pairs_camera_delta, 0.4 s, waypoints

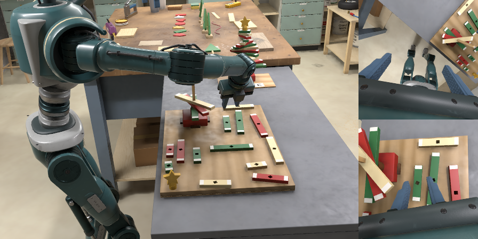R 181 -56 1367, -7 52 85, 97 -15 18, 36. L -107 -438 1443, 7 88 46, 44 39 -81, 110. Base. Camera 708, -7 -88 -47

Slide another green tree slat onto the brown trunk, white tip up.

R: position x=+36 y=+48 z=+22 rotation rx=+4.7 ry=+16.4 rz=+8.6 | L: position x=+0 y=+0 z=+0
